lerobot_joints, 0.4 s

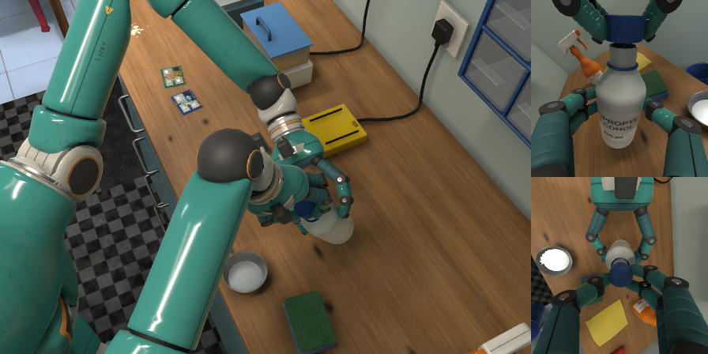R joints 138 8 -62 64 -97 82 -127, 461 289 216, 31 38 -87, 74 49 47, 19, tips 0 -18 145, 12 21 146, -12 15 146. L joints 37 135 -44 119 -131 -40 -71, 485 331 142, 62 -68 -38, -76 -43 -48, 51, tips 0 35 145, 12 -33 146, -12 -33 146. Torso joints 380. Camera 542 -120 891, -19 54 -82, 94 33 0
{"right_j1.pos": 138.1, "right_j2.pos": 7.8, "right_j3.pos": -61.6, "right_j4.pos": 64.0, "right_j5.pos": -96.6, "right_j6.pos": 82.0, "right_j7.pos": -127.0, "right_grip.pos": 15, "right_thumb_x.pos": 0.0, "right_thumb_y.pos": -18.2, "right_thumb_z.pos": 144.5, "right_index_x.pos": 11.5, "right_index_y.pos": 20.8, "right_index_z.pos": 146.0, "right_middle_x.pos": -11.5, "right_middle_y.pos": 14.6, "right_middle_z.pos": 145.5, "left_j1.pos": 37.1, "left_j2.pos": 134.7, "left_j3.pos": -44.1, "left_j4.pos": 119.2, "left_j5.pos": -131.3, "left_j6.pos": -39.7, "left_j7.pos": -71.0, "left_grip.pos": 40, "left_thumb_x.pos": 0.0, "left_thumb_y.pos": 34.9, "left_thumb_z.pos": 145.2, "left_index_x.pos": 11.5, "left_index_y.pos": -32.8, "left_index_z.pos": 146.0, "left_middle_x.pos": -11.5, "left_middle_y.pos": -32.7, "left_middle_z.pos": 146.0, "t1.pos": 380.1}

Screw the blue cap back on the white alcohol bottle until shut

{"right_j1.pos": 137.9, "right_j2.pos": 7.4, "right_j3.pos": -61.9, "right_j4.pos": 63.6, "right_j5.pos": -96.8, "right_j6.pos": 81.6, "right_j7.pos": -127.1, "right_grip.pos": 4, "right_thumb_x.pos": 0.0, "right_thumb_y.pos": 17.7, "right_thumb_z.pos": 123.8, "right_index_x.pos": 11.5, "right_index_y.pos": -14.8, "right_index_z.pos": 126.3, "right_middle_x.pos": -11.5, "right_middle_y.pos": -13.5, "right_middle_z.pos": 130.7, "left_j1.pos": 37.1, "left_j2.pos": 134.7, "left_j3.pos": -44.1, "left_j4.pos": 119.2, "left_j5.pos": -131.3, "left_j6.pos": -39.7, "left_j7.pos": -71.0, "left_grip.pos": 28, "left_thumb_x.pos": 0.0, "left_thumb_y.pos": -8.2, "left_thumb_z.pos": 125.4, "left_index_x.pos": 11.5, "left_index_y.pos": 1.4, "left_index_z.pos": 134.8, "left_middle_x.pos": -11.5, "left_middle_y.pos": 2.1, "left_middle_z.pos": 133.8, "t1.pos": 380.2}
